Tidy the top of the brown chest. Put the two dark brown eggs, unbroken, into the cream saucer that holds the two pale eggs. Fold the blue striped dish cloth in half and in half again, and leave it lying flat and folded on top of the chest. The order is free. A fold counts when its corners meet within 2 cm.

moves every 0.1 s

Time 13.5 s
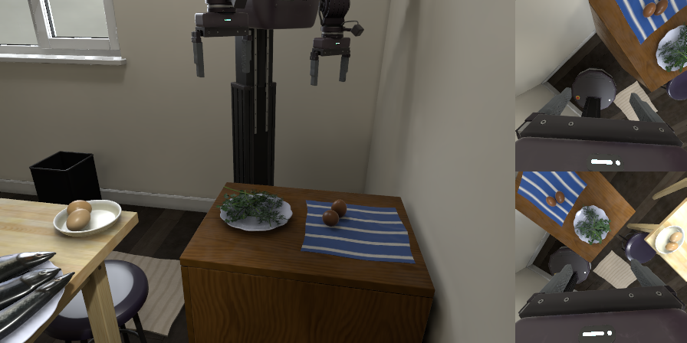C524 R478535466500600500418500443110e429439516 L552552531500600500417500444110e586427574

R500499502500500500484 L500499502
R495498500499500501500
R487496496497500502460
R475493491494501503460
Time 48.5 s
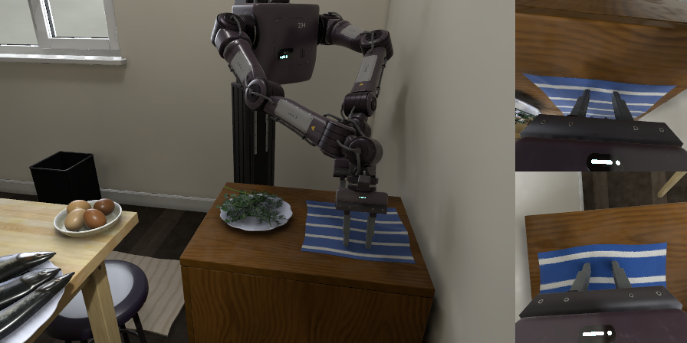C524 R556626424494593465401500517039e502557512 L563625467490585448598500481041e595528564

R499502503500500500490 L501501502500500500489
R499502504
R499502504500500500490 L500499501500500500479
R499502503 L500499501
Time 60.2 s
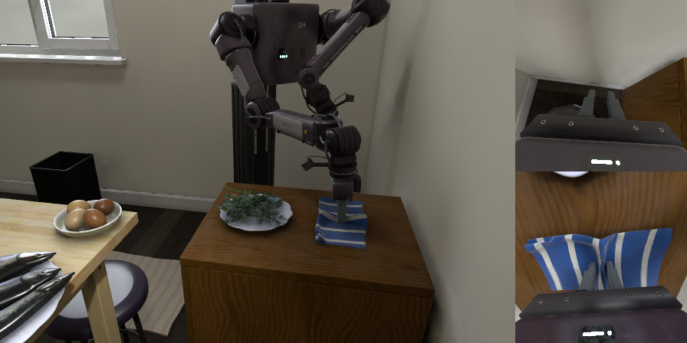C524 R553627453507600498518501598013e502575531 L579612551555583495487502401023e586498562

R500503501500500500490
R499503502500500500495
R499503502500500500495
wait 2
R499502502
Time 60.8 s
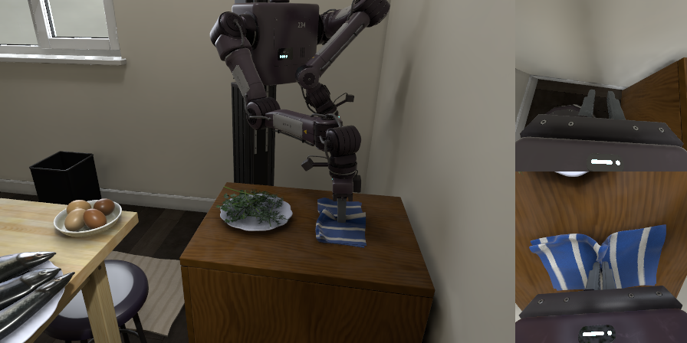C524 R553627453507600498518501598004e502575531 L579612551555583495487502401023e586498562

R498495500499500501490
R498485497498500501500
R498470492495500501500
R497460486492500502500
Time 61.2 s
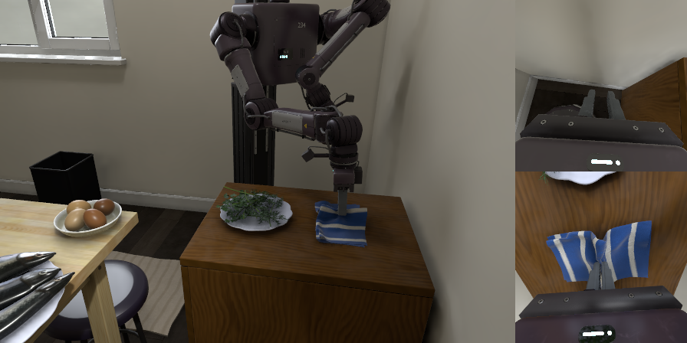C524 R552620451506600494518505598003e501575530 L579612551555583495487502401023e586498562

R495458480489500503500
R495460476487500503500
R494463472485500503500
R494466471485500503500
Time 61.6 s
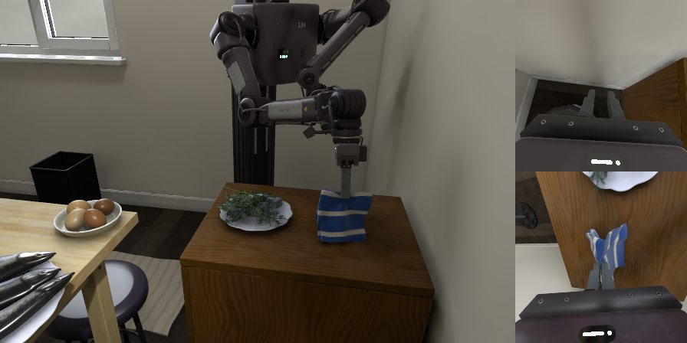C524 R550601438501596472518527595003e496572523 L579612551555583495487502401023e586498562

R495474477488500502500
R497482485491500501500
R499490494
hold
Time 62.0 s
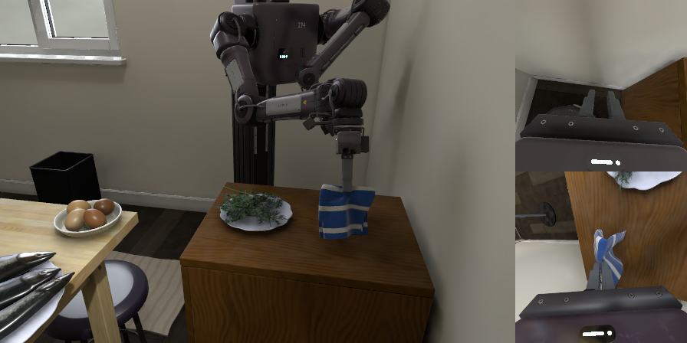C524 R549595432500593463517537591003e494570519 L579612551555583495487502401023e586498562

hold
hold
hold
hold
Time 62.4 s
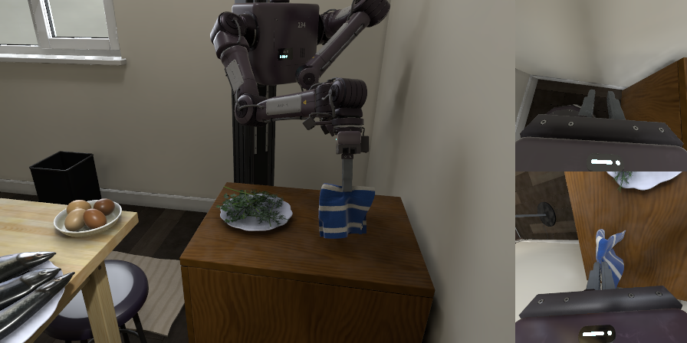C524 R549595432500593463517537591003e494570519 L579612551555583495487502401023e586498562

hold
hold
hold
hold
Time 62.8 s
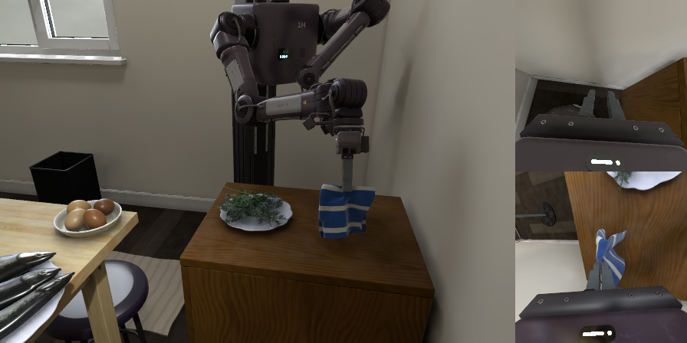C524 R549595432500593463517537591003e494570519 L579612551555583495487502401023e586498562

hold
hold
hold
hold
